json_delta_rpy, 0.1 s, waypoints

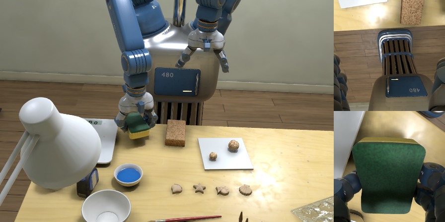R 535 -143 59, 1 0 -100, -44 90 0, 53, tips 0 -38 115, 15 37 117, -15 37 117. L 443 61 235, 0 0 -100, 0 -100 0, 115, tips 0 72 116, 15 -71 117, -15 -71 117. Camera 1486 -80 754, -83 3 -56, 0 100 5

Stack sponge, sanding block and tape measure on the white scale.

{"right": {"position": {"x": 0.0, "y": -10.0, "z": 10.0}, "rotation": {"roll": 0.4, "pitch": 0.3, "yaw": -7.3}, "grip": 0.33, "thumb": {"thumb_x": 0.0, "thumb_y": 3.2, "thumb_z": -0.2}, "index": {"index_x": 0.0, "index_y": -2.6, "index_z": -0.3}, "middle": {"middle_x": 0.0, "middle_y": -1.0, "middle_z": -0.5}}, "left": {"position": {"x": 0.2, "y": -0.3, "z": 0.0}}}
